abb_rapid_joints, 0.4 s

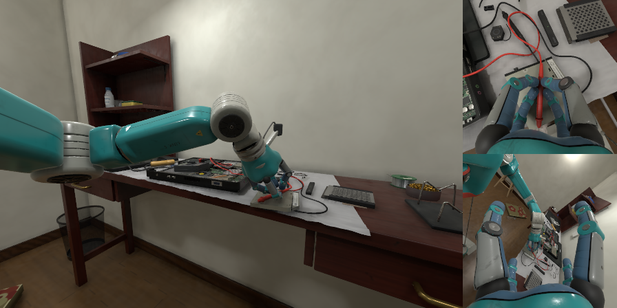R joints 62 42 -5 102 122 -80 61, 440 -117 1051, -16 96 -21, 99 16 -2, 126, tips 0 -73 123, 72 0 123, 0 72 123, -72 0 123. L joints 58 45 -46 112 -140 76 0, 570 142 752, 61 -24 -75, 22 -86 46, 10, tips 0 12 122, 11 0 122, 0 -12 122, -16 0 122. Torso joints 252. Camera 162 44 897, 87 46 -16, 47 -88 0
T_ROB_R: MoveAbsJ [62.4,41.7,-4.7,101.6,121.7,-80.0,60.6], vmax, fine, tool0;
T_ROB_R: g_MoveTo 126.1;
T_ROB_R: Set_thumb [0.0,-72.5,123.2];
T_ROB_R: Set_index [72.4,0.0,123.3];
T_ROB_R: Set_middle [0.0,72.4,123.3];
T_ROB_R: Set_ring [-72.4,0.0,123.3];
T_ROB_L: MoveAbsJ [57.7,45.0,-45.6,111.6,-140.2,75.5,-0.4], vmax, fine, tool0;
T_ROB_L: g_MoveTo 9.8;
T_ROB_L: Set_thumb [0.0,11.6,122.4];
T_ROB_L: Set_index [11.3,0.0,122.3];
T_ROB_L: Set_middle [0.0,-11.6,122.0];
T_ROB_L: Set_ring [-16.4,0.0,122.4];
Set_torso [252.2];

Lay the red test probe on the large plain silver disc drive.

T_ROB_L: MoveAbsJ [59.0,45.4,-44.8,112.1,-138.6,76.9,-0.5], vmax, fine, tool0;
T_ROB_L: g_MoveTo 28.0;
T_ROB_L: Set_thumb [0.0,20.6,123.6];
T_ROB_L: Set_index [20.2,0.0,123.3];
T_ROB_L: Set_middle [0.0,-21.1,123.1];
T_ROB_L: Set_ring [-20.4,0.0,123.1];
